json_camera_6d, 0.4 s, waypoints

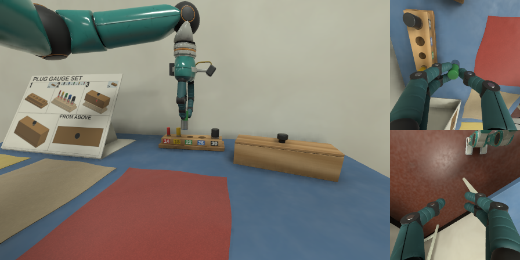R 372 100 -158, 0 97 26, -70 -18 69, 36, tips 0 -27 146, 12 26 147, -12 26 147. L -31 -50 443, -3 97 26, -15 25 -96, 9, tips 0 13 145, 12 -13 146, -12 -12 146. Base. Head 46 14. Camera 1064, 0 -97 -25
{"right": {"position": [0.372, 0.100, -0.158], "rotation": [-0.717, 0.181, -0.673, -0.697, -0.182, 0.694], "gripper": 0.036, "thumb": [0.000, -0.027, 0.146], "index": [0.012, 0.026, 0.147], "middle": [-0.012, 0.026, 0.147]}, "left": {"position": [-0.031, -0.050, 0.443], "rotation": [0.989, 0.065, -0.134, -0.146, 0.249, -0.958], "gripper": 0.009, "thumb": [0.000, 0.013, 0.145], "index": [0.012, -0.013, 0.146], "middle": [-0.012, -0.012, 0.146]}, "base": [0.000, 0.000, 0.000], "head": [0.798, 0.248]}

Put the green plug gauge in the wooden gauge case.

{"right": {"position": [0.372, 0.101, -0.158], "rotation": [-0.717, 0.180, -0.673, -0.697, -0.182, 0.694], "gripper": 0.037, "thumb": [0.000, -0.028, 0.146], "index": [0.012, 0.026, 0.147], "middle": [-0.012, 0.026, 0.147]}, "left": {"position": [-0.028, -0.043, 0.527], "rotation": [0.989, 0.066, -0.134, -0.147, 0.248, -0.958], "gripper": 0.000, "thumb": [0.000, -0.003, 0.138], "index": [0.012, 0.001, 0.140], "middle": [-0.012, -0.002, 0.141]}, "base": [0.000, 0.000, 0.000], "head": [0.798, 0.248]}
